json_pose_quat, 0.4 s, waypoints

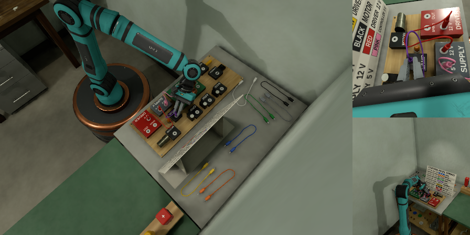R 612 237 45, 29 -60 -74, -90 -43 0, 11. Camera 1059 23 1019, -39 18 -90, 55 84 -7
{"arm": {"position": [0.612, 0.237, 0.045], "rotation": [0.191, 0.788, -0.500, 0.303], "gripper": 0.011}}

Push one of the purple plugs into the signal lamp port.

{"arm": {"rotation": [0.191, 0.788, -0.501, 0.304], "gripper": 0.024}}
